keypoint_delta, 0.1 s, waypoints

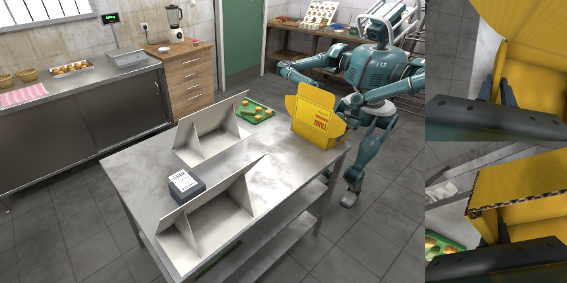R 452 780 1183, -37 90 -22, 54 2 -84, 9. L 578 764 996, -40 89 -22, -54 -4 84, 19. Base. Camera 1634, -4 60 80, 100 6 0

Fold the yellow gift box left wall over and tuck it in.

R503507501496496495486498510 L500505498511502487500499504 B500500500
